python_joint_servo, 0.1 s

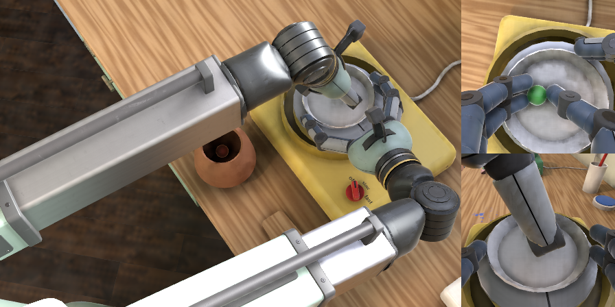R joints 49 70 84 71 -77 -22, 546 -396 114, 76 54 -38, 60 -79 9, 103, tips 0 -61 145, 12 59 147, -12 60 146. L joints -49 87 253 -11 -66 104, 577 -378 117, 36 -16 -92, -60 -79 -10, 14, tips 0 17 145, 12 -13 145, -12 -16 147. Torso joints 630. Camera 30 -410 1110, 37 15 -91, 19 -98 -9
right.servo_j([0.851, 1.220, 0.084, 1.235, -1.349, -0.391])
right.gripper.move(0.103)
right.move_thumb(0.000, -0.061, 0.145)
right.move_index(0.012, 0.059, 0.147)
right.move_middle(-0.012, 0.060, 0.146)
left.servo_j([-0.859, 1.514, 0.253, -0.191, -1.152, 1.809])
left.gripper.move(0.014)
left.move_thumb(0.000, 0.017, 0.145)
left.move_index(0.012, -0.013, 0.145)
left.move_middle(-0.012, -0.016, 0.147)
torso.move(0.630)

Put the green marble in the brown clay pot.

right.gripper.move(0.101)
right.move_thumb(0.000, -0.060, 0.146)
right.move_middle(-0.012, 0.059, 0.147)
left.servo_j([-0.859, 1.547, 0.249, -0.188, -1.183, 1.802])
left.gripper.move(0.000)
left.move_thumb(0.000, 0.013, 0.144)
left.move_index(0.012, -0.013, 0.146)
left.move_middle(-0.012, -0.013, 0.145)
